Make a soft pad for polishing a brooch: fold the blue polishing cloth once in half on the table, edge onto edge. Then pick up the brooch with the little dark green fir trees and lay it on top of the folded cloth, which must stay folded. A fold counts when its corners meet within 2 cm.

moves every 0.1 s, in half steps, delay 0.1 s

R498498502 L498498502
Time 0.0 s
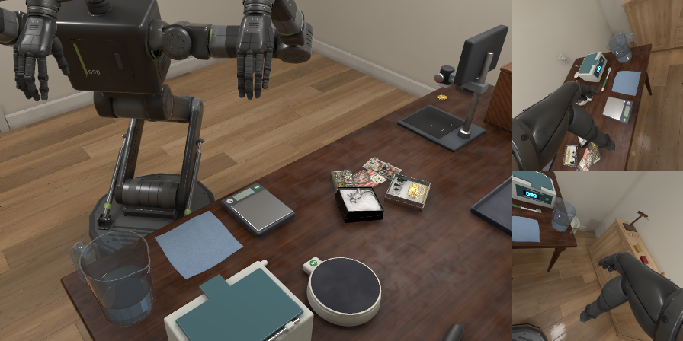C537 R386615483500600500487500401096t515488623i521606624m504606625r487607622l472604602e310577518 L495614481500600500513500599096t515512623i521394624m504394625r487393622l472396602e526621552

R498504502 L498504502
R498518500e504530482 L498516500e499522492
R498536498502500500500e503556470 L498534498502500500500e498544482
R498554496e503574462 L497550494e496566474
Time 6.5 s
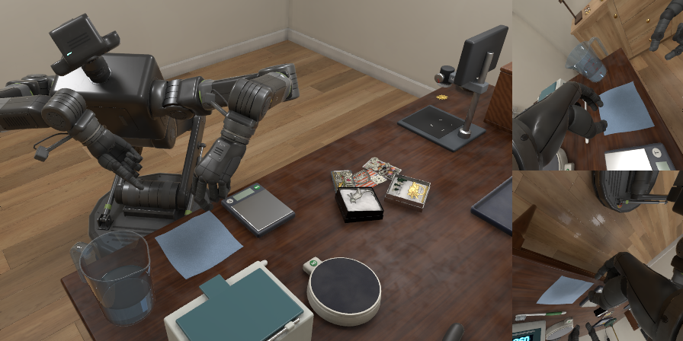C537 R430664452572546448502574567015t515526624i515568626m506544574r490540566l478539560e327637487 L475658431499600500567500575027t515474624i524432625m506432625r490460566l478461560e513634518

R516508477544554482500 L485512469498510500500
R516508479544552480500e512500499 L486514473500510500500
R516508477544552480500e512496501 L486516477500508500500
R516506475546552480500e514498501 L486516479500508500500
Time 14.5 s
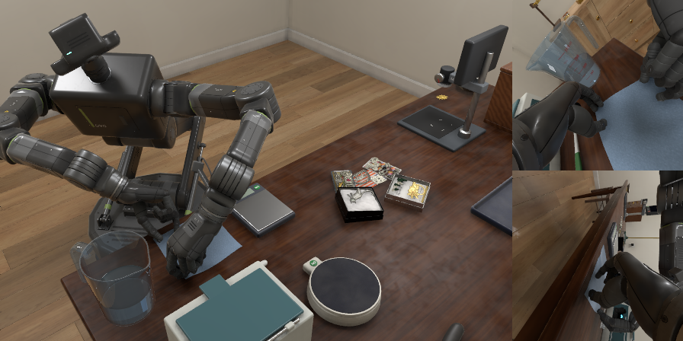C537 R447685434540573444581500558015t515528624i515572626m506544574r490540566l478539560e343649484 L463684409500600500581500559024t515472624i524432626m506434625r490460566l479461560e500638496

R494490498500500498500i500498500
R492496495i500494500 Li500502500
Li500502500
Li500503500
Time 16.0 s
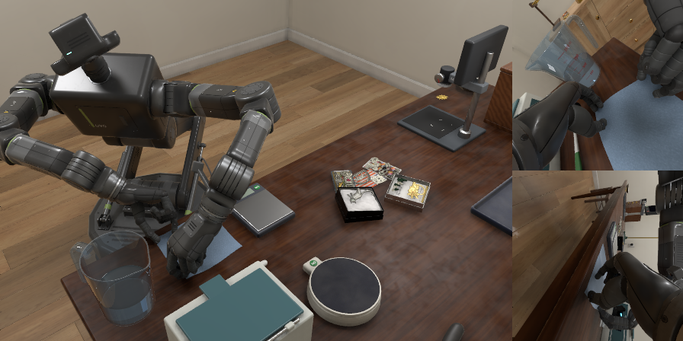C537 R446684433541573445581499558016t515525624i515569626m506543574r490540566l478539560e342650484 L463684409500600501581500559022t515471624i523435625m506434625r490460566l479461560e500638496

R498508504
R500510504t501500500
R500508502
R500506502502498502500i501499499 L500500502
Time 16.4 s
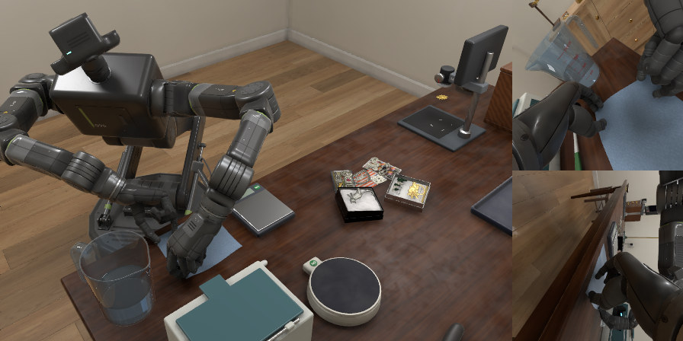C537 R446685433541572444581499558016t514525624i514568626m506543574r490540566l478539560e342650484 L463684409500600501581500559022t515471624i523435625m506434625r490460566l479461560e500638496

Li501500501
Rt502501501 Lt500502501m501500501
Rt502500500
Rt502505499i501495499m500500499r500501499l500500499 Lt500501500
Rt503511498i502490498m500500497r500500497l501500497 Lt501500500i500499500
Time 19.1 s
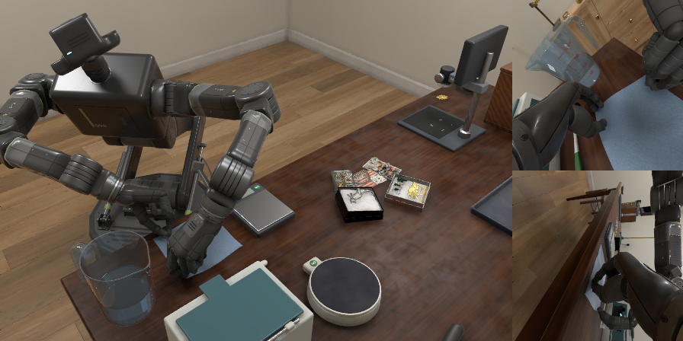C537 R446684433544572446581494559000t516544622i519553624m507545563r490543556l478542551e341652484 L463684409500600501581500559022t515472624i524435625m506435625r490460566l479461560e500638496

Rt501512495i501485493
R498500502t501511496i500486494
R498496502t500501499i499495497m500499504r500499503l501499503
R498488502500500502500t499486502i497510501m500498508r500499504
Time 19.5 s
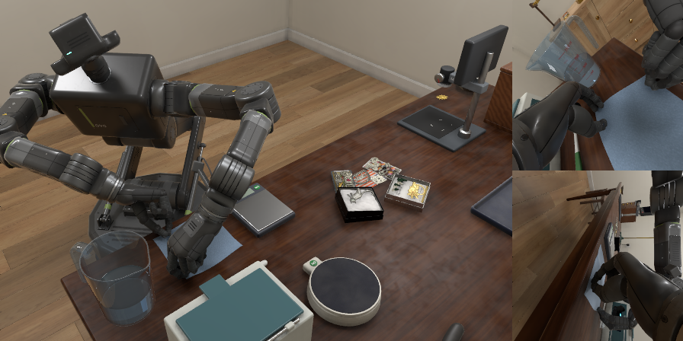C537 R446684433544572446581495559000t516543622i518552624m507545563r490543556l478542551e341652484 L463684409500600501581500559022t515472625i524435626m506435625r490460566l479461560e500638496

R496478506497500508500t500480502i498518501m500499507r500498508l501498507
R496478506495500510500t499482502i497518502m499500506r500499504l500499504 Li500498500
R496484504495500508500m499500505
R496490502t500496500m500500502r500500502l500500502
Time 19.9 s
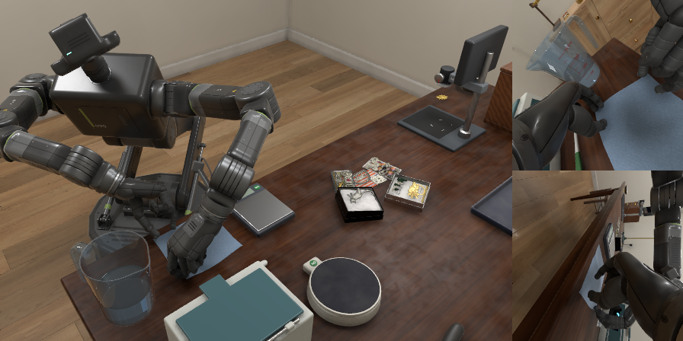C537 R446681433540573445581500559017t515524624i515570625m506543571r490541563l479540557e342648484 L463684409500600501581500559023t515472625i524434626m506435625r490460566l479461560e500638496

Rm500500502
Li500499500
Rr500500502l500500501
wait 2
L498500502
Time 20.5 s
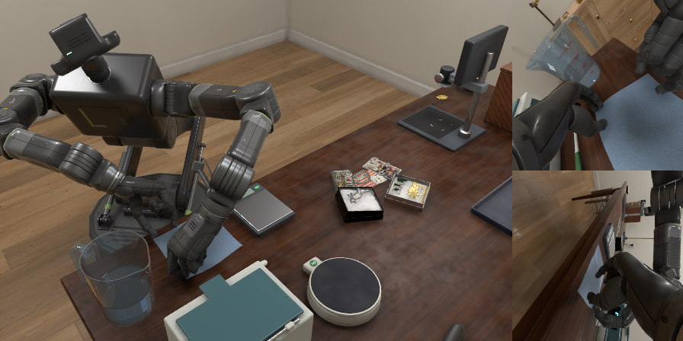C537 R445680433540573445581501559020t515522624i515572626m506543574r490540566l478539559e343647485 L463684409500600500581500559023t515472625i524434625m506435625r490460566l479461560e500638496

L498504502
Li500500499
Lt500497500i500501500m500501500
Lt500494499i500502500m500502500r500500499
L498506502t501486496i499506499m500505498r500500497l500500498
Lt502480494i499510498m500508497l501500497
L500504504m500507497r500500497
Lt501490496i499506498m500505498r500500497l501499497
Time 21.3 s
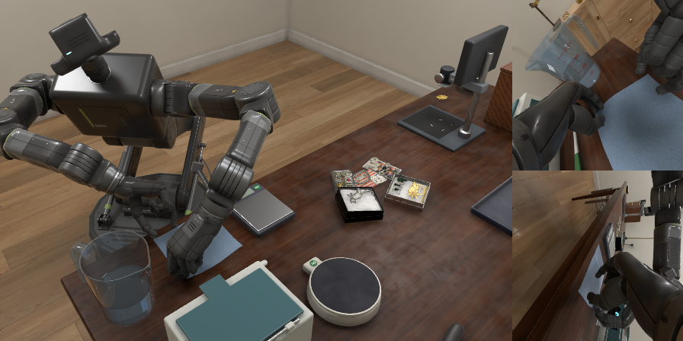C537 R445680433540573445581500559020t515522624i515572626m506543574r490540566l478539559e343647485 L463684408500600500581500559005t516460622i523440624m506440623r490460564l479461558e500638496

Lt498513505i501495502m500496503r500500502l500500502
Lt498513505r500500504
Lt499505502i501498501m500498501r500499503
Lt500503501i501499501m500501501r500500501
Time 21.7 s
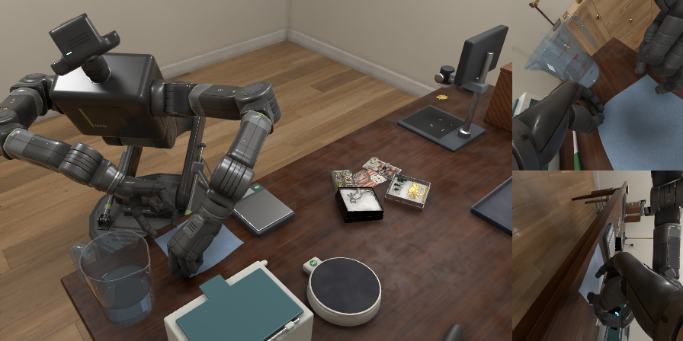C537 R445680433540573445581500559020t515522624i515572626m506543574r490540566l478539559e343647485 L463684409500600500581500559005t515461623i523442624m506441624r490460565l479461558e500638496

L500504502t500498500i500499500m501500500
L500504502502500500500t501492498i499502500m500503499r500500498l500500498
Lt501485495i499505499m500506498r500500497
Lt502484494i499506498m499507497l501500497
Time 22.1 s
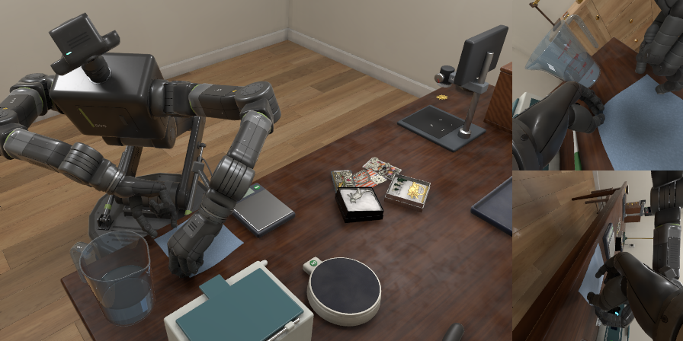C537 R445680433540573445581500559020t515522624i515572626m506543574r490540566l478539559e343647485 L463684409499600501581500559001t516458623i523442624m506442624r491460565l479461558e500638496

Li499505498r500500497
Lt499510503i501497501m500497502r500500502l500500502
L498496502500500500500t499506504i501500502m501500503r499500504
Ll500500503
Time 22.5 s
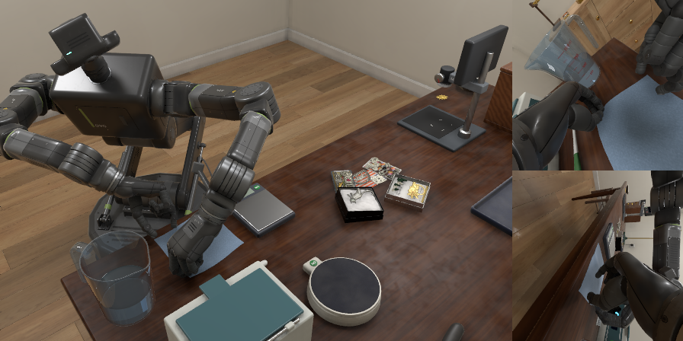C537 R445680433540573445581500559020t515522624i515572626m506543574r490540566l478539559e343647485 L463684408499600501581500559000t515456622i523444624m506445624r491460563l479461557e499638496

L498498502t500499501i500502501m500503501
Lt500496500i500504500m500504500
Lt500496500i500505500m500505500
Lt500496500i500505500m500505500
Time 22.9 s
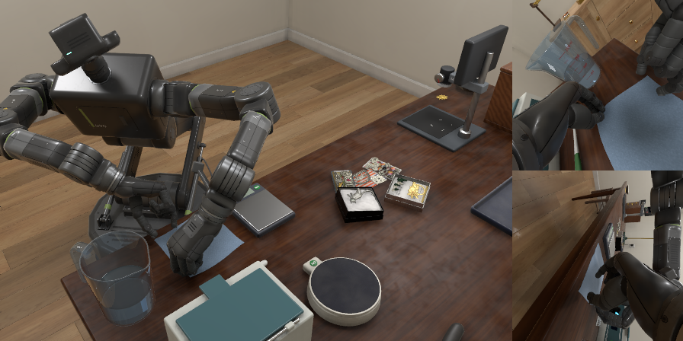C537 R445680433540573445581500559020t515522624i515572626m506543574r490540566l478539559e343647485 L463684408499600501581500559000t515457625i524446625m506448625r490460566l479461559e499638496

Lt500496500i500506499m500505500
Lt500496499i499503499m500502499
Rt500498501i500503501m500500502 Lt501486496i498508498m499507497r500499498l500500499
Rt500490502i501512502m499499514 Lt501478492i497510496m499510495r500500497l500500497
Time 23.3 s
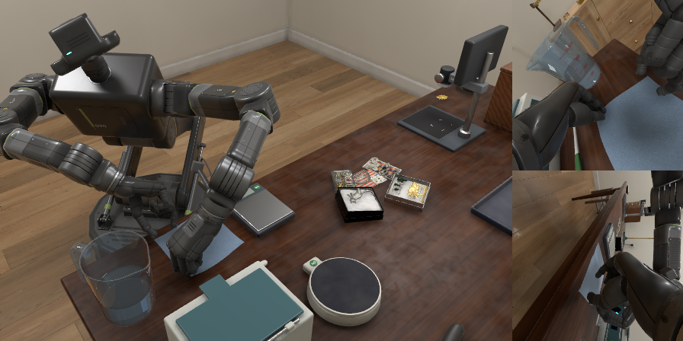C537 R445680433540573445581500559020t515522624i515572626m506543574r490540566l478539559e343647485 L463684408499600501581500559000t515457626i524449626m507451626r490460566l479461559e499638496

Rt500478501i503521501m498515536 Lt502475490i497512495m499512494
Rt500472499i506526499m498548547 Lr500500497
Rt500475497i504520497m499561535 Lr500500497l501499498
Ri506513497m502543514 Lt502482492m501506497l501499498
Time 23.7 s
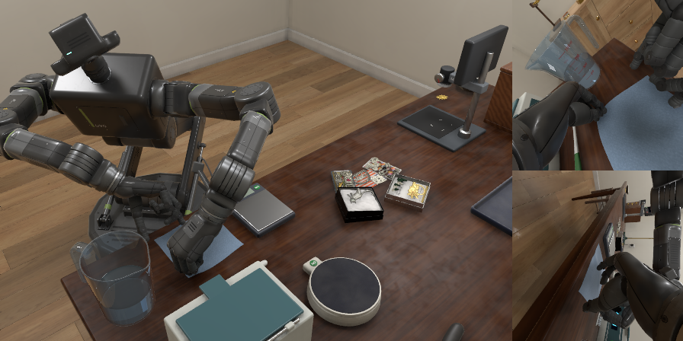C537 R445680433540573445581500559072t515497625i519597626m504571620r490540566l478539559e343647485 L463684408499600501581500559000t515447623i526451625m504458623r490460563l479461557e499638496

Rm502523500 Lm501502498r500500497l501499498
Rm502508499 Lt502488495l500500498
Lr500499497l500500498
R496498504t500508501i500492501m500494500 L498496504t500489495i495509497m500501500
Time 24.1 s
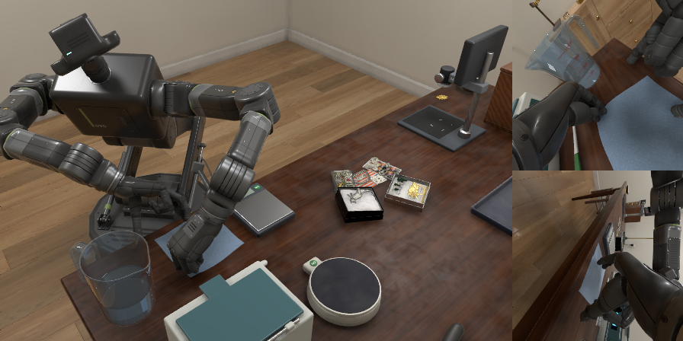C537 R445680433540573445581500559096t515488623i524606624m506605625r490540566l478539559e343647485 L463684408499600501581500559000t517445622i526452625m506460621r490460559l479460554e499638496

R493496507498498498500t500514501i500487501m500488500 L498488506500498500500t499501499i497502499m501494502r500500501l500500501
R491496509496496498500t500516501i500485501m500488500 L493480509498496500500t499516502i498489501m501483504l500501504
R491494513496496498500t500513500i500488500m500488500 L486474519498492500500t499526503i500482501m502477505r500500506l500501503
R489494513496496498500t500513500i500488500m500488500 L479476530498488498500t500524503i500485500m501476505r500500505
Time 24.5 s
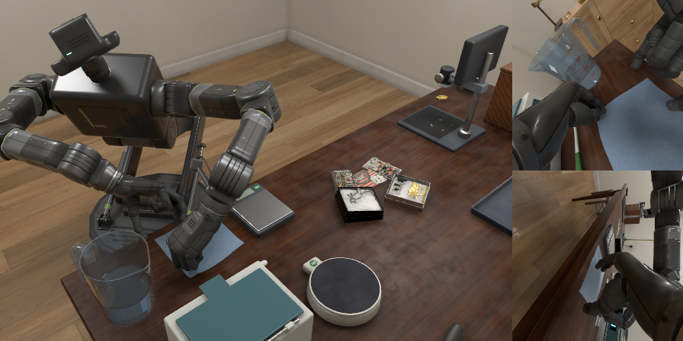C537 R444680434541572444580501560075t515502624i524591625m506594625r490540566l478539559e341647484 L462682409499600501580500560000t516445620i524448625m505458619r490460560l478460555e500637497

R489494513496496496500t500514500i500488500m500488500 L474480544498488498500l501500502
R489496511498496496500t500513500i500488500m500488500 L468488551498492498500t498516502i499495500m500486503r500500502
R489496511498496498500t500510500i500490500m500488500 L465496553i499497500r500500502
R491494511498496498500t500502500i500495500m500495500 L468500549l500500502
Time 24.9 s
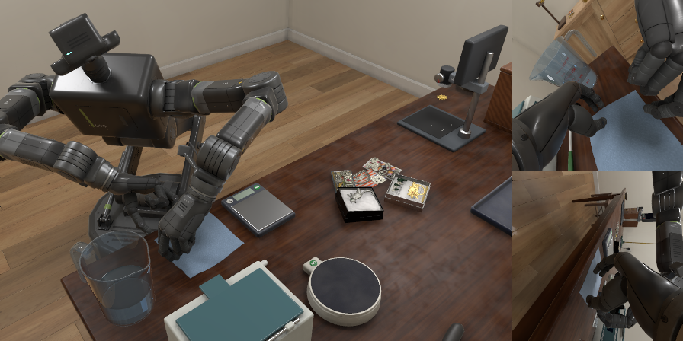C537 R443679436544570444578500562044t515518624i524576625m506578625r490540566l478539559e337647484 L457679418500600499575500566022t515471624i524433626m506433625r490460565l479461558e504634503

R491494511496496496500t500502500i500497500m500495500 L475506540
R491494511496496496500t500499500m500499500 L482510529
R491496511496496498500t500506499i500496499m500496499r500500499l501500499 L489516517t500501500
R491494511498496498500t500502500i500499500m500499500r500499500l501500500 L493516509
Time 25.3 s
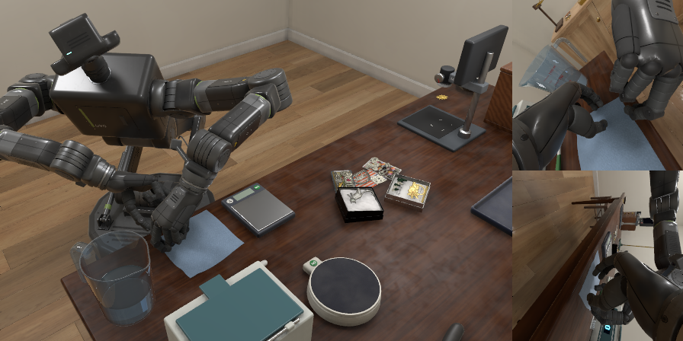C537 R441678438547568444576500564037t515520624i524572625m506573625r490540566l478539559e333648484 L452681425500600499576500566027t515474625i524432625m506432625r490460566l479461559e508634508

R493496507t500505500i500497500m500497500r500500499
Rt500499501i500502501m500500501r500500501 L498500504
Rt500499500i500501500
Rm500501500
hold
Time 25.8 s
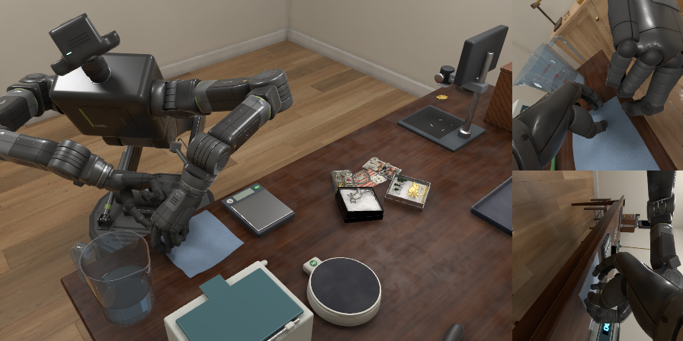C537 R441678439549567444576500566033t515523624i524571625m506571626r490540566l479539559e332648484 L452683425500600500576500566027t515474625i524432625m506432625r490460566l479461559e508635508

L498502502
L498506502
L498508502
L500508502
L500510504
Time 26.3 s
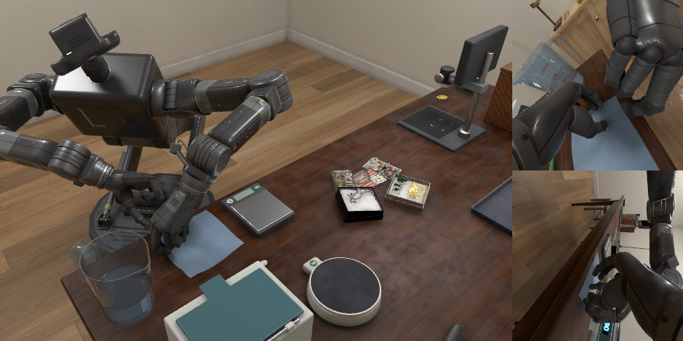C537 R441678439549567444576500566034t515523624i524571625m506571625r490540566l479539559e332648484 L452684425500600500576500566027t515474625i524432625m506432625r490460566l479461559e508635508

hold
L500508502
L500506502
hold
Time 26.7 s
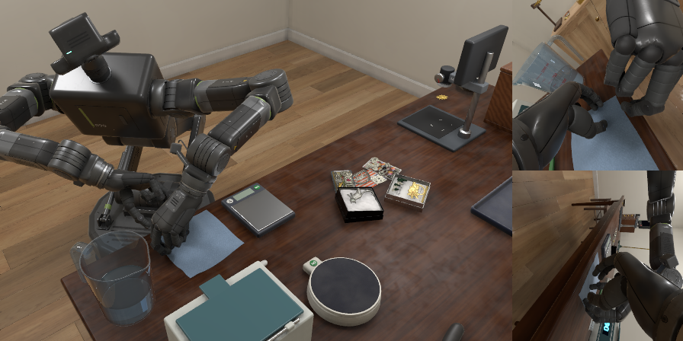C537 R441678439549567444576500565034t515523624i524571625m506571625r490540566l479539559e332648484 L452684425500600499575501566027t515474624i524432625m506432625r490460566l479461559e508635508

hold
Lt500499500i500501500m500501500
Lt500495499i500502499m500502499
Lt501488497i499506499m500505498r500500497l500500498
L500504502t502481495i499509498m500508497l501500497
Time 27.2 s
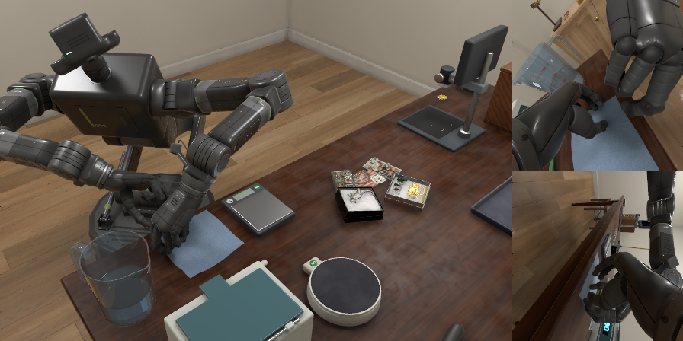C537 R441678439549567444576500566034t515523624i524571625m506571625r490540566l479539559e332648484 L452684425500600500576500566025t515473624i524434625m506433625r490460566l479461559e508635508

Lt502482495m500507498r500500497
Li500506499m499506499r500500497l501499497
L500502504t500494498i500504499m499504499r500500497
Lt500498500m500503500r500500497l500500498
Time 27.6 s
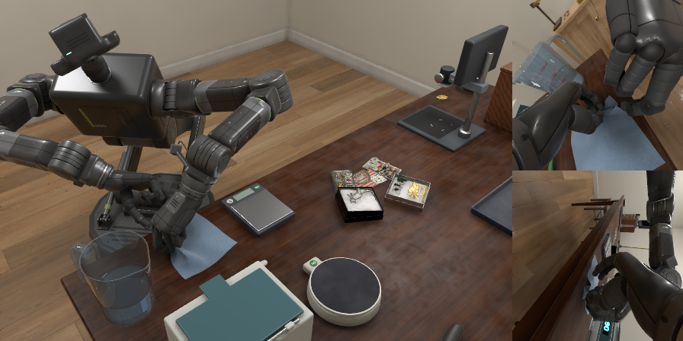C537 R441678439549567444576500566034t515523624i524571625m506571625r490540566l479539559e332648484 L452685425500600500576500566000t517455619i523442623m506442622r490460562l479460556e508636508

L498502504t499500501i500502500r500500497l500500498
L498504504t499504502i500500501m500499501l500500498
Lt499505502m500498501r500499497l500499498
R498498502 L500506502t499506503i500498502m500498502
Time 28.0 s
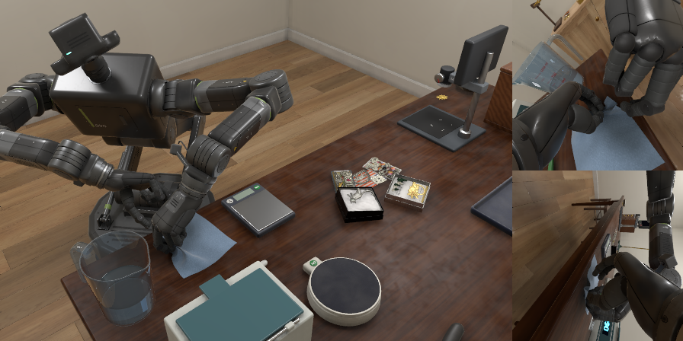C537 R441678439549567444576500566034t515523624i524571625m506571625r490540566l479539559e332648484 L452685425500600499575501566000t516457621i523443623m506443623r490460559l479460553e508636508

Lr499498500
Lt500503501l500500501
Lt500501501i501499501m500500501r500499502
Lt500497499i500501500m500502500r500500501
L500506504t501493498i500502499m500504499r500500499
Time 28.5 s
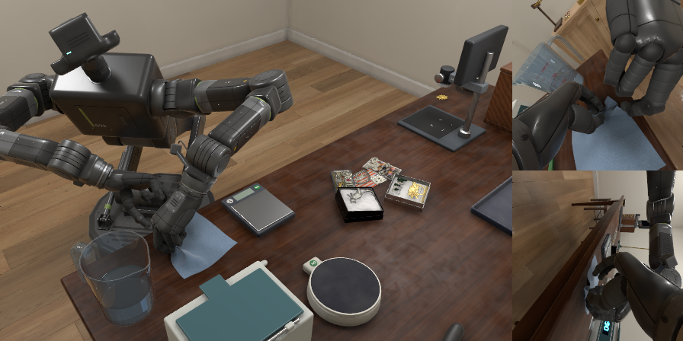C537 R440678439549567444576500565034t515523624i524571625m506571625r490540566l479539559e332648484 L452684425499600499575501566002t516460623i523444624m506443624r490458559l478459553e508636508

Lt501487495i499506498m500507497r500499498l500499499
Lt501487495
Li499506498m500505498r500499498l500499498
hold
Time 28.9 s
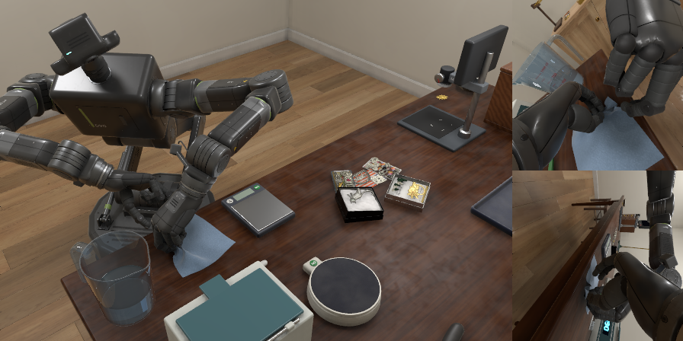C537 R441678439549567444576500566034t515523624i524571625m506571625r490540566l479539559e332648484 L452684425499600499575501566000t516457622i523445624m506446623r490457557l478458552e508636508

Lt501487495i499507498m499505498
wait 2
Lm500505498
hold
Lm500505498
Lt501486494i499507497
L500496502500500500500
L500494502502500500500
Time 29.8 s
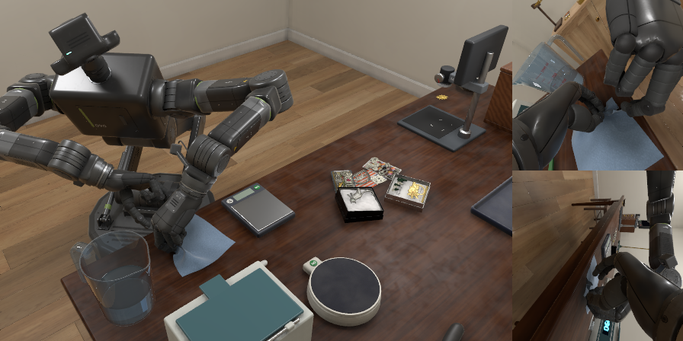C537 R440678439549567444576500566034t515523624i524571625m506571625r490540566l479539559e332648484 L452684425499600499575501566000t516457622i523446624m506447623r490457556l478458551e508636508

L502490502506500504500
L502486500515502511500
L504482498523504518500
L502484494528506522500
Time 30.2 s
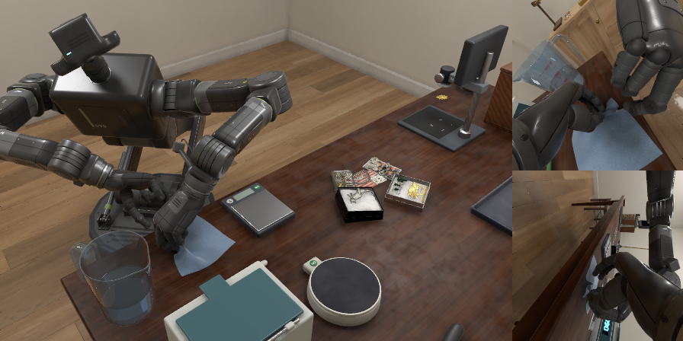C537 R441678439549567444576500566034t515523624i524571625m506571625r490540566l479539559e332648484 L452683425494600506576500565000t516457622i523446624m506447623r490457556l478458551e508636507

L502486494526506522500
L500492498517504515500
hold
hold
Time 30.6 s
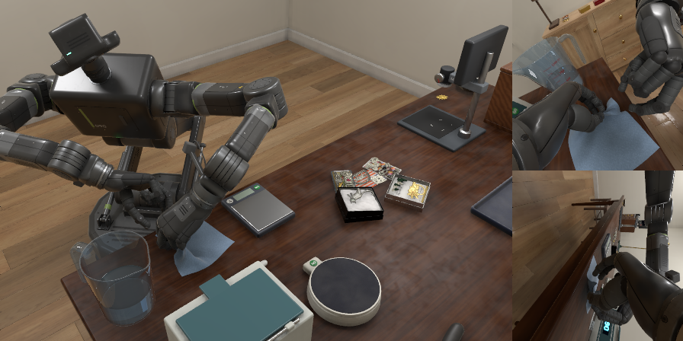C537 R441678439549567444576500565034t515523624i524571625m506571625r490540566l479539559e332648484 L453681425482596521578501563000t516457622i523446624m506447623r490457556l478458551e504637502

hold
L500498502
hold
L500498502
L502498502
hold
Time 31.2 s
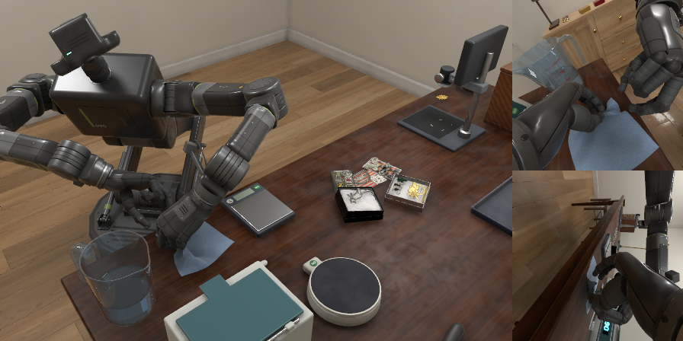C537 R440678439549567444576500565034t515523624i524571625m506571625r490540566l479539559e332648484 L453681425482596521578501563000t516457622i523446624m506447623r490457556l478458551e504637502

hold
L498498502
hold
L498498502
hold
Rt500501500i500499500m500499500
R496496502507500493500t500504500m500498500r500500499 L498496502502500500500
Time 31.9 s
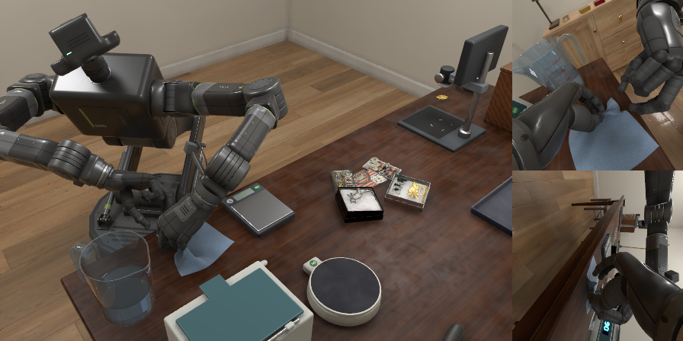C537 R441678439549567444576500566034t515523624i524571625m506571625r490540566l479539559e332648484 L453681425482596521578501563000t516457622i523446624m506447623r490457556l478458551e505637502

R494496498516500481500t500500501m500499500 L498494502
R491498493524500472500t500499500 L498494502502498500500
R491496493527500470500t500499500e488556495 L500492500502498502500
R492494495526498472500e492550499 L500492502504500502500
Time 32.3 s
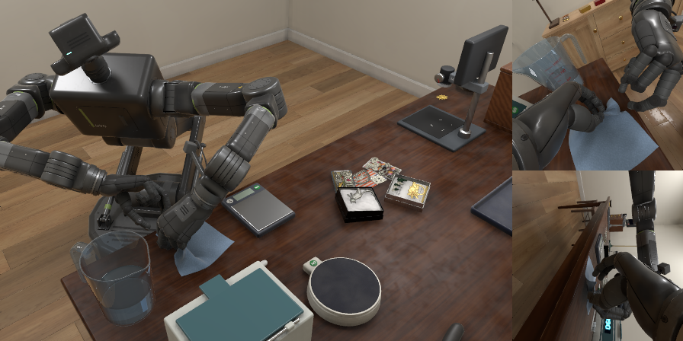C537 R440678438558566452574482564032t515523625i524570625m506570625r490540566l479539559e330655483 L453680425482596522578500563000t516457622i523446624m506447623r490457556l478458551e504637501

R492494495526498472500e498554500 L500492502
R492498495527500470500 L498494502502500502500
R491498493527500470500 L500492500502500502500
R492498495527500470500 L500492502504500502500
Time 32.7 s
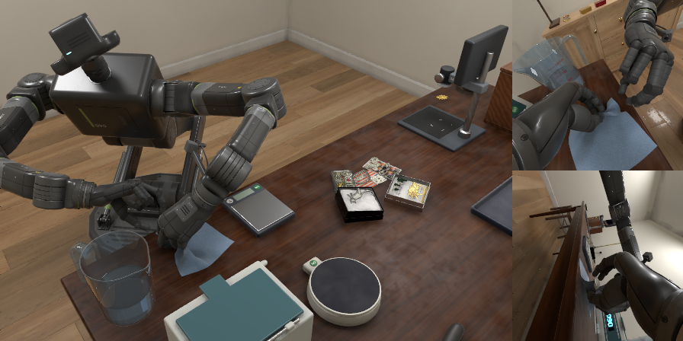C537 R439677438571561464568456559032t515523624i524570625m506570625r490540566l479539559e328665483 L453679424480595524578500563000t516457622i523446624m506447623r490457556l478458551e504637501

R492498495526500472500 L500492502504500502500
R494498496526500472500 L498494502
R492496495527498470500e511544507 L498492502502500502500
R492498495527498470500e509536507 L498492502502500502500
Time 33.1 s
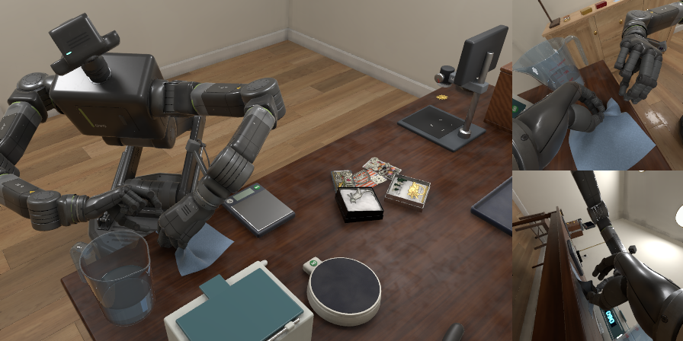C537 R438677436582551475556433549032t515523624i524570625m506570625r490540566l479539559e328677484 L453679424479594526578500563000t516457622i523446624m506447623r490457556l478458551e503637500

R492498495524500472500e509532507 L500492502504498502500
R496498498518500479500e511526507
R498496502
L498496502
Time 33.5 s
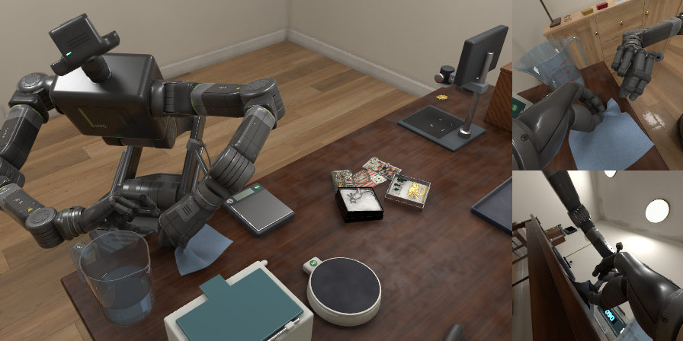C537 R438677435590540483544418538032t515523624i524570625m506570625r490540566l479539559e329683485 L453678424477593528577500564000t516457622i523446624m506447623r490457556l478458551e503637500

R498498504500500500500
R498498502
hold
hold
hold
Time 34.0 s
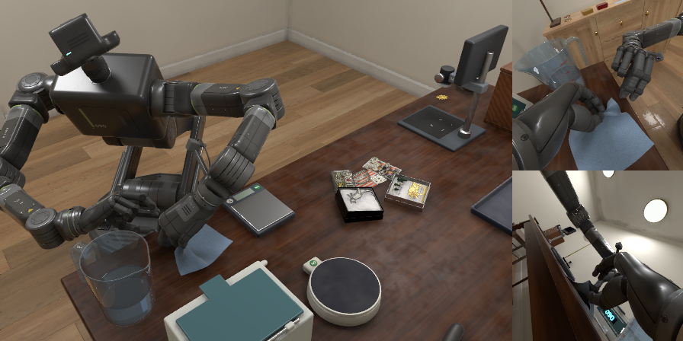C537 R438677436590540483543418538032t515523624i524570625m506570625r490540566l479539559e329684485 L453678424477593528577500564000t516457622i523446624m506447623r490457556l478458551e503637500

L498496504
hold
L498496502
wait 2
R508498497
R519498490t500502500i500498500m500498500e533482495
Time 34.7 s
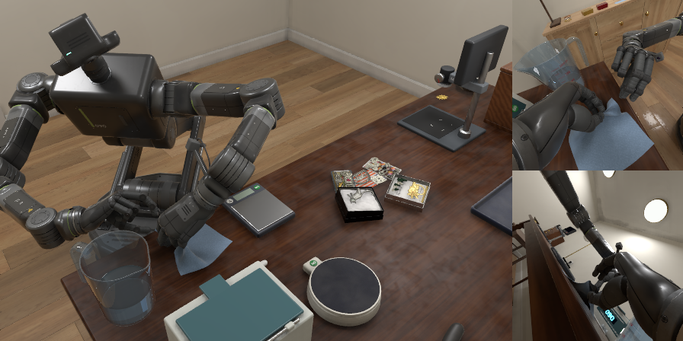C537 R438677436590540483544418538032t515523624i524570625m506570625r490540566l479539559e329683485 L453677424477593528577500564000t516457622i523446624m506447623r490457556l478458551e503637500

R525496486t500505499e543474494
R521496484t500501500e543476496
R517496489t500504499i500498499m500498499e538484499
R515498491t500499500i500500501m501500500e534488501
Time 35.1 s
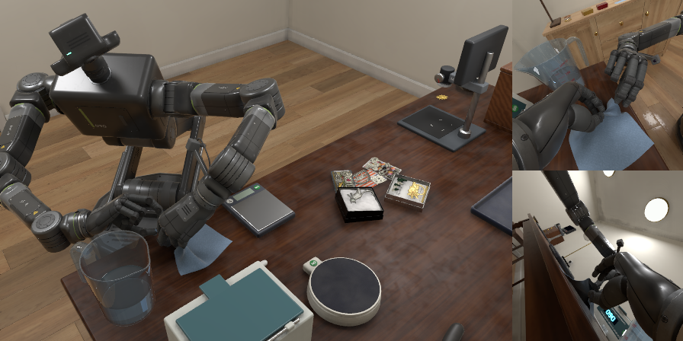C537 R442677433590540483543418538027t515527624i524568625m506568625r490540566l479539559e335680484 L453677424477593528577500564000t516457622i523446624m506447623r490457556l478458551e503637500

R513496493i500501500m500501500e534488501
R513498493t500498501m500501501e532488501
Re524490500
hold
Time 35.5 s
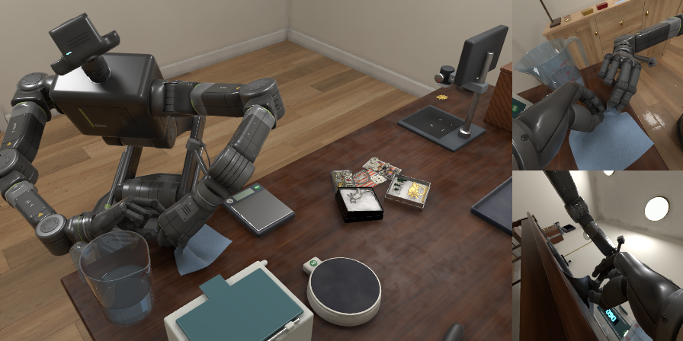C537 R445677430590540483543418538028t515526624i524568625m506569625r490540566l479539559e341677484 L453677424477593528577500564000t516457622i523446624m506447623r490457556l478458551e502637500

R498496504
Rt500502500i500498501m500498500
Rt500504499i500499500m500498499
Rt501509498i500497499m500496498r500500499l500500499
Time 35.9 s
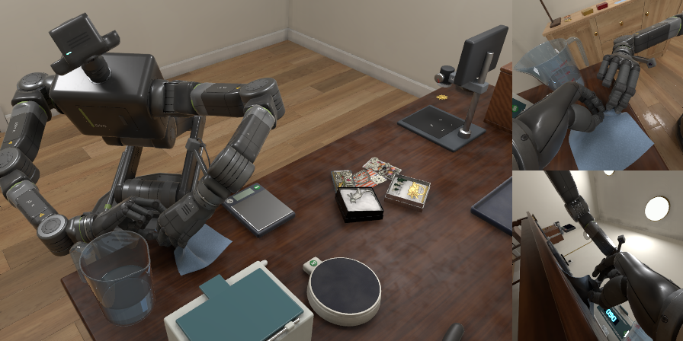C537 R446677430590540483543418538028t515526625i524569625m506568626r490540566l479539559e341676484 L453677424477593528577500564000t516457622i523446624m506447623r490457556l478458551e502637500

Rt500505500i500495500m500495500r500500501l500499500
Rr500500501l500500501
Rt499501501m500497501l500500501
Rt500503500i500494500m500495500
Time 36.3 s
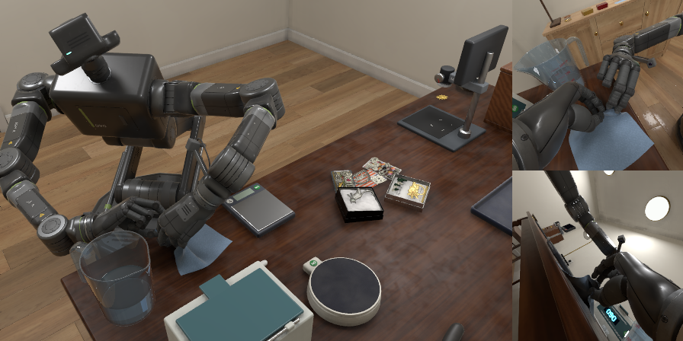C537 R446677430590540483544418538017t515532624i524564626m506563625r490540566l479539559e341676484 L453678424477593528577500564000t516457622i523446624m506447623r490457556l478458551e502637500

Rt500504500i500494500m500495500
Rt500504500i500494500m500495500
Rt500504500i500494500m500495500
Rt500504500i500494500m500495500
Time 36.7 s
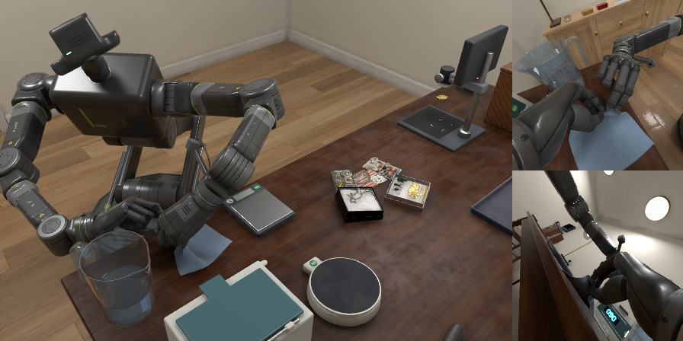C537 R446677430590540483544418538007t515535624i524558626m506558625r490540566l479539560e341676484 L453677424477593528577500564000t516457622i523446624m506447623r490457556l478458551e502637500

Rt500504500i500493500m500495500
Rt500504500i500493499m500494500
Rt500505500i500494498m500494500
Rt500506500m500495500
